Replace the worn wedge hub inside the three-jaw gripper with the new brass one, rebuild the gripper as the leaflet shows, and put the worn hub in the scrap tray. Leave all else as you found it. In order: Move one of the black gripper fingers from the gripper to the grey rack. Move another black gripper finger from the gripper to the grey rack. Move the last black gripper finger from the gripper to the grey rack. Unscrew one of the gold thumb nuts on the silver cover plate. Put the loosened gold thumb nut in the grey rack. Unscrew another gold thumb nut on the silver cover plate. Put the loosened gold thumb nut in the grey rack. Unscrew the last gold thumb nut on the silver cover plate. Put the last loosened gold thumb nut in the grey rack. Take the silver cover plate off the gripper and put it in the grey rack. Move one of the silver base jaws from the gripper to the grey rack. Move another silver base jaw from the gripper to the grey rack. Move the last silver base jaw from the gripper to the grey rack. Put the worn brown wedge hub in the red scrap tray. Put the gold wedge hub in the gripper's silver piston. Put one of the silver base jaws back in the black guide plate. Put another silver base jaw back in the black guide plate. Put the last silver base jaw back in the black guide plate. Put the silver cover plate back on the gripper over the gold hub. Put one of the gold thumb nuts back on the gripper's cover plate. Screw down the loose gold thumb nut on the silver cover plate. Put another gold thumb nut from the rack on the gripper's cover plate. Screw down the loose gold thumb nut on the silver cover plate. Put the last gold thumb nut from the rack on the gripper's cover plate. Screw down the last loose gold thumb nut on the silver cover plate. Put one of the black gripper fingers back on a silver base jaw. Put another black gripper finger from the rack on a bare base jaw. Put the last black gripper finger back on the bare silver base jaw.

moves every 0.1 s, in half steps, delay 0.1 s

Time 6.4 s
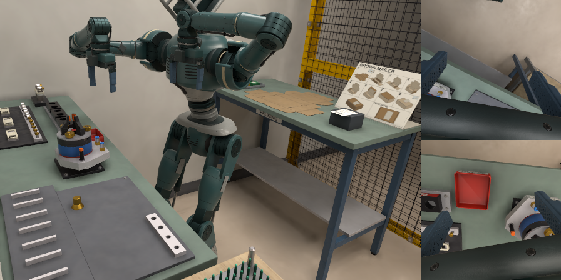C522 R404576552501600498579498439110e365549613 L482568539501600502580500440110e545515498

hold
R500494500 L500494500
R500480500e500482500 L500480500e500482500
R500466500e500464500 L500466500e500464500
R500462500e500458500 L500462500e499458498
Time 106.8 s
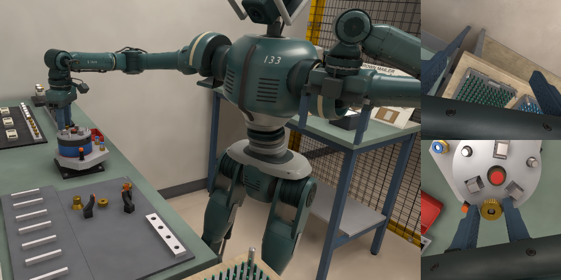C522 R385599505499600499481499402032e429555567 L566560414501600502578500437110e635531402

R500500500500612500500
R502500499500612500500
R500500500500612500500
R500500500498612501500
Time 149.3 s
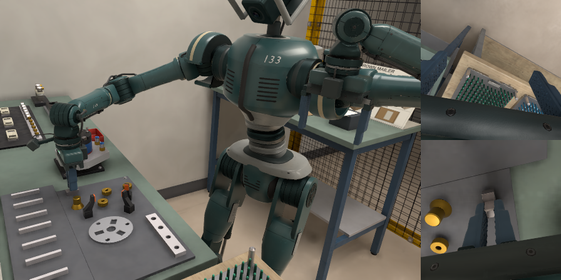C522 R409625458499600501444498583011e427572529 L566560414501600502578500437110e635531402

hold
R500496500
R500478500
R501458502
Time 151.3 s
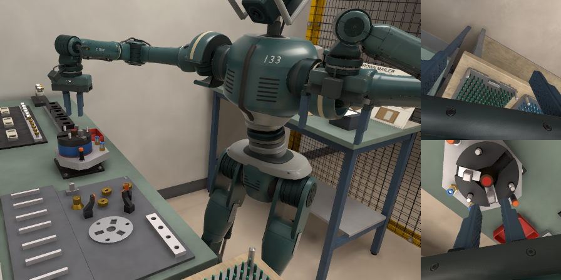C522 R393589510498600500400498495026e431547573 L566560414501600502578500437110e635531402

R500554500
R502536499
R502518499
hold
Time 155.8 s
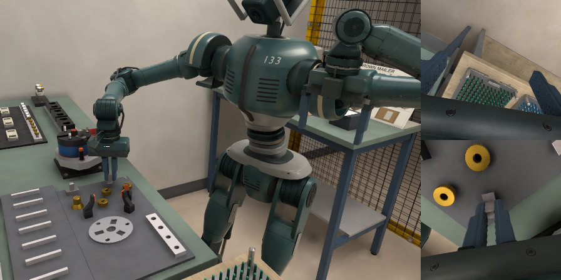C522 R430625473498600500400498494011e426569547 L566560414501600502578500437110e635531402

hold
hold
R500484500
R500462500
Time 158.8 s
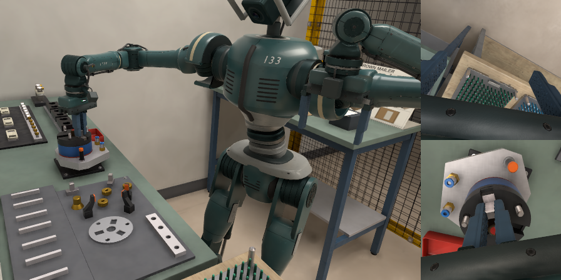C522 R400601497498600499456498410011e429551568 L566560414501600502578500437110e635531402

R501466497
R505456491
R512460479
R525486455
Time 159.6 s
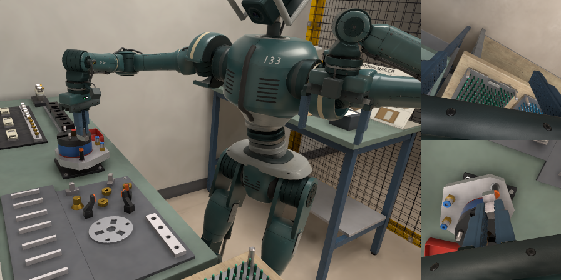C522 R406595486498600499456498410011e425556557 L566560414501600502578500437110e635531402

R543562419e495532434
R538568431
R528570449
R518572473
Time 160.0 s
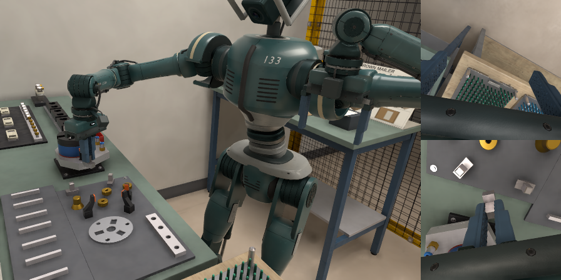C522 R417610466498600499456498410011e424564541 L566560414501600502578500437110e635531402

R507564492
R503546501
R500524500
R500510500
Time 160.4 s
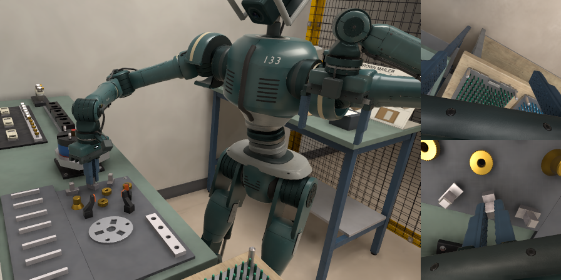C522 R419624463498600499456498410011e425569538 L566560414501600502578500437110e635531402

hold
hold
R500500500
hold
hold
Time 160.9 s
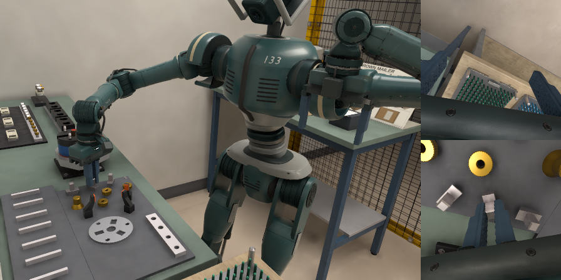C522 R419624462498600498456498410011e425569538 L566560414501600502578500437110e635531402

hold
R500500500500500500523
hold
hold
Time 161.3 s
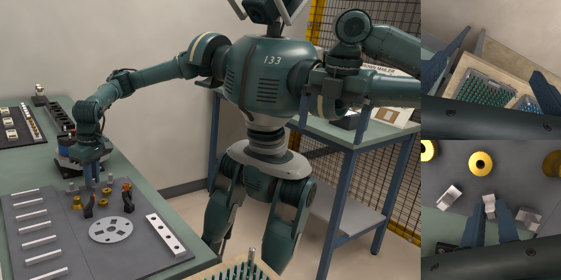C522 R419624462498600499456498410021e425569538 L566560414501600502578500437110e635531402

hold
hold
hold
R498496501
R497476504
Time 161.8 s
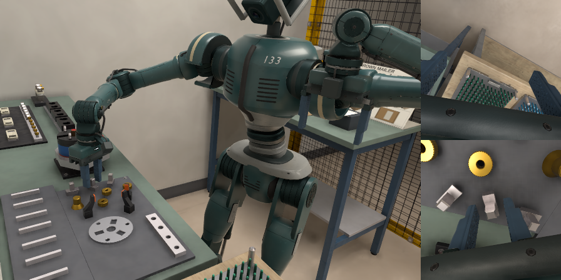C522 R419624462498600499456498410034e425569538 L566560414501600502578500437110e635531402

R495452507
R489434514
R479426530
R465430552
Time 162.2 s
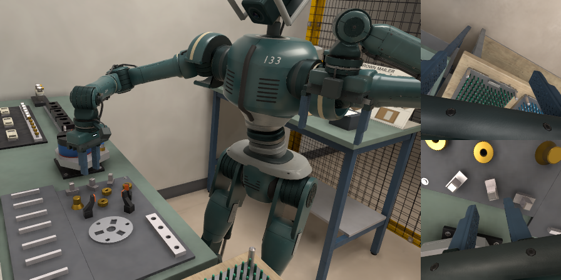C522 R417613465498600498456498410034e424566540 L566560414501600502578500437110e635531402

R452438570
R445444580
R444446582
R446450582
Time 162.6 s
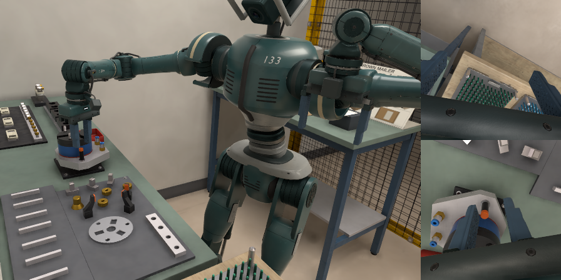C522 R406599481498600498456498410034e424558552 L566560414501600502578500437110e635531402

R450456580502500499500
R455472573
R462496558
R476526538
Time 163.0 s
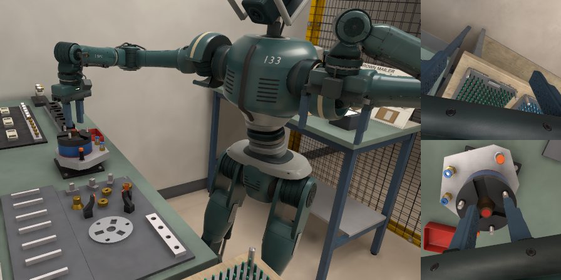C522 R396591497499600499456498410034e427551565 L566560414501600502578500437110e635531402

R489548519
R498548505
R501534502
R501516502
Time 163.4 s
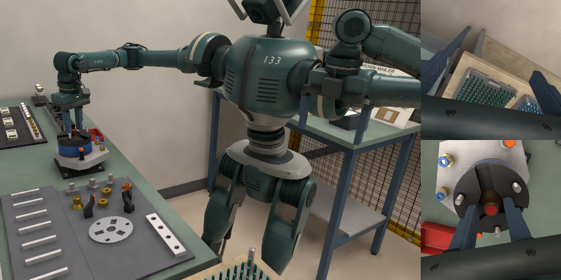C522 R393600501499600499456499410034e429551569 L566560414501600502578500437110e635531402

R500504500
hold
hold
R500500500500500500466
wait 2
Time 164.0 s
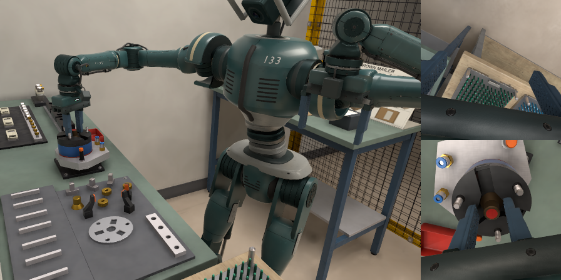C522 R394601501499600499456498410034e429551569 L566560414501600502578500437110e635531402

hold
hold
hold
R500498500
R499486498
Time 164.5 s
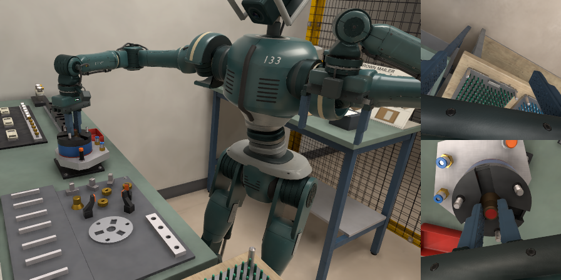C522 R394601501499600499456498410019e429551569 L566560414501600502578500437110e635531402

R497470499
R498454501
R497450508
R493466532
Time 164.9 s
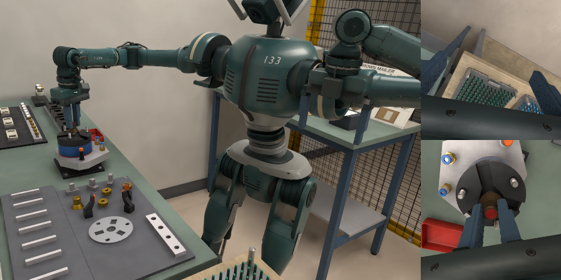C522 R393594501499600499456498410019e429550568 L566560414501600502578500437110e635531402

R488488557
R485510578
R482526591
R481534594
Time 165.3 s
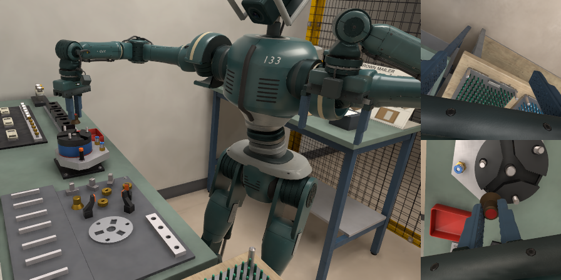C522 R391592512499600499456498410019e433545576 L566560414501600502578500437110e635531402

R480538592
R480540592
R480540592
R483544593
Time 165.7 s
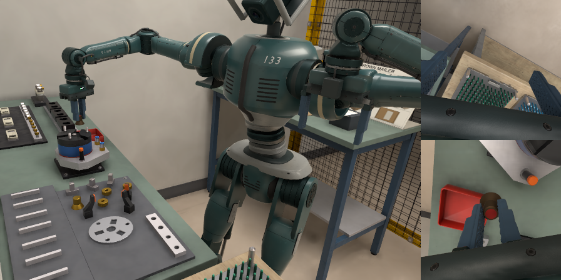C522 R386602535499600499456498410019e441538586 L566560414501600502578500437110e635531402

R483548588
R485554574
R489562556
R494566529
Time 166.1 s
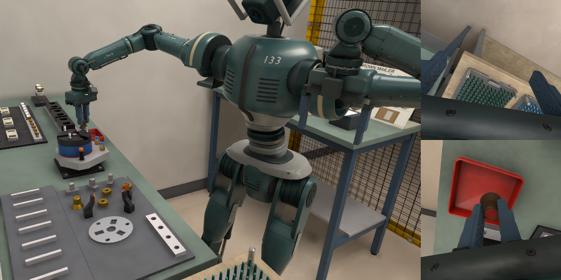C522 R382613553499600499456498410019e444533589 L566560414501600502578500437110e635531402

R499562507
R500546500
R502530499
hold
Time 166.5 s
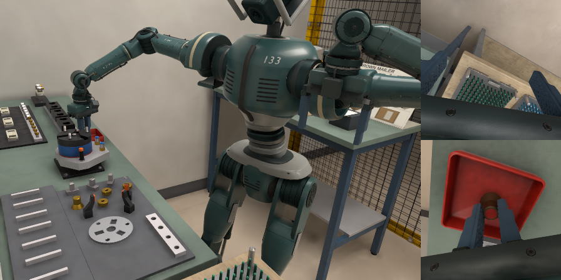C522 R382625555499600499456499410019e442536587 L566560414501600502578500437110e635531402

hold
R499502498
hold
R499502498500500500517
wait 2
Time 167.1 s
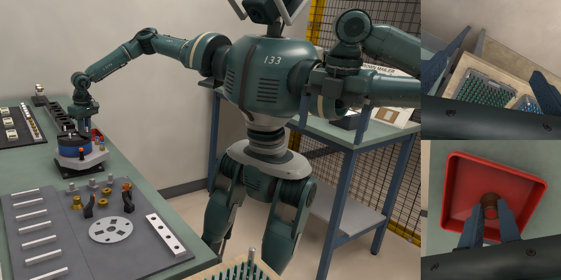C522 R382626555499600499456499410020e441537587 L566560414501600502578500437110e635531402

hold
R501494502
R500476500
R501454497e516488515
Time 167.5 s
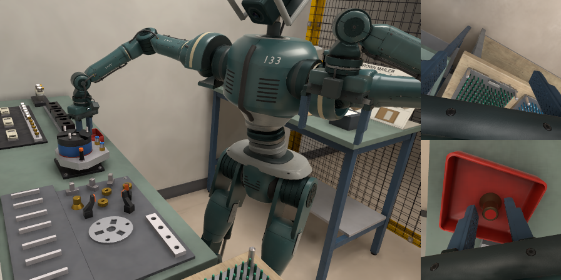C522 R382626555499600499456499410036e442537587 L566560414501600502578500437110e635531402

R500426500e520486519
R501408502
R504408500
R508420489
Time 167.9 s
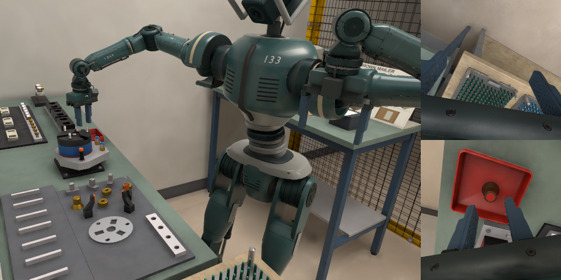C522 R382611555498600499456498410036e446533591 L566560414501600502578500437110e635531402

R515440462
R522460431
R524476406
R526486397
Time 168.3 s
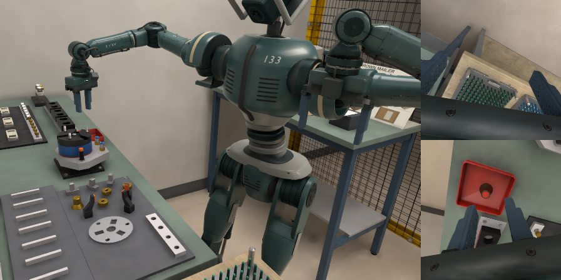C522 R385597547498600499456498410036e447532592 L566560414501600502578500437110e635531402

R529494395
R532496396
R532498396
R530498397
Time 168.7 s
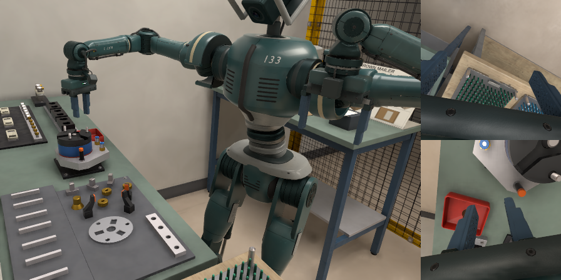C522 R392594524499600499456499410036e439539584 L566560414501600502578500437110e635531402

R529500395
R529498395
R529496395
R529496395
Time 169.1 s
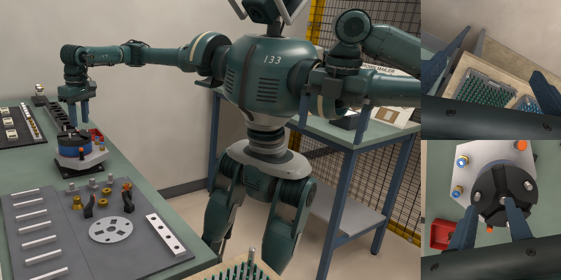C522 R398594501499600499456499410036e430550570 L566560414501600502578500437110e635531402

R529498395e472528409
R529498395
R530496397
R530498397
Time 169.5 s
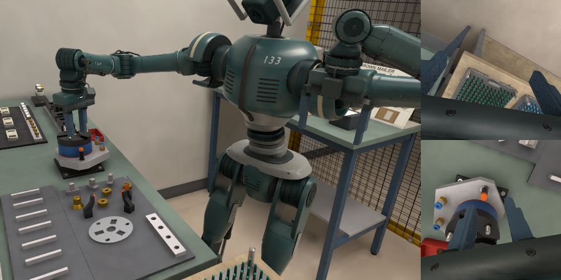C522 R405593478499600499455499410036e423557550 L566560414501600502578500437110e635531402

R529498395e494496405
R529500395e500490404
R529508399
R528522411
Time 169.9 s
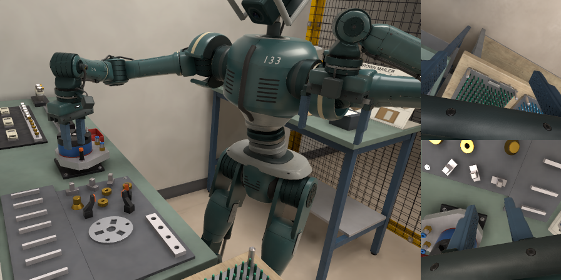C522 R411593455499600499456499410036e422557528 L566559414501600502578500437110e635531402

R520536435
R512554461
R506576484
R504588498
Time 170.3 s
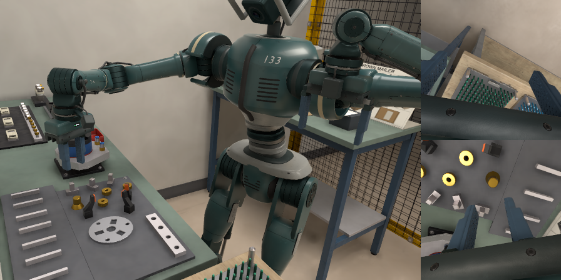C522 R416601440499600500456499410036e426560514 L566560414501600502578500437110e635531402

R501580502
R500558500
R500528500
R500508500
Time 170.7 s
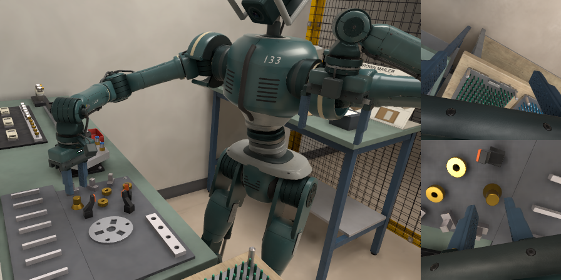C522 R417617439499600499456499410036e427567514 L566560414501600502578500437110e635531402

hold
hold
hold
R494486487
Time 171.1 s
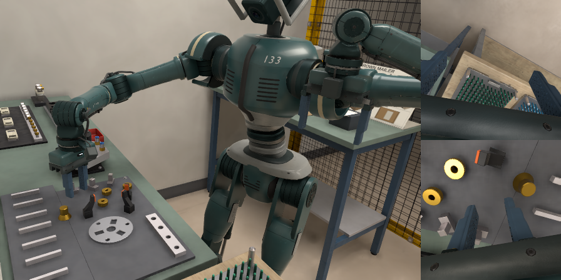C522 R417618439499600499456499410036e427567515 L566560414501600502578500437110e635531402

R489474472
R484482452
R478500442
R485526454
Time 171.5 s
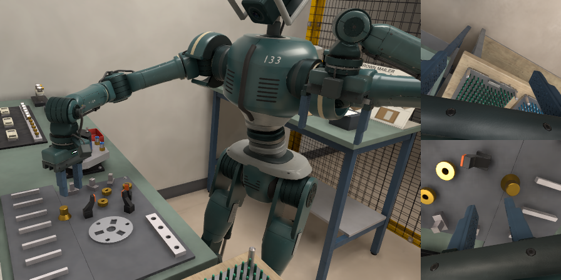C522 R414615434499600499456499410036e429565508 L566560414501600502578500437110e635531402

R491548478
R497548495
R500534500
R500518500
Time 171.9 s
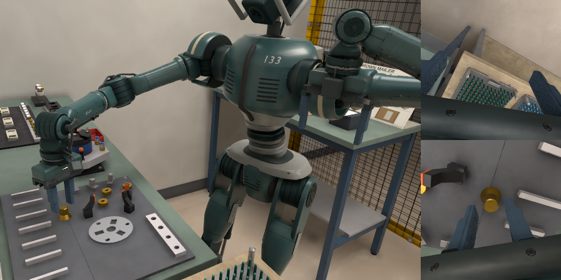C522 R412623427499600499456499410036e433567500 L566560414501600502578500437110e635531402

hold
hold
hold
R500500500500500500464
hold
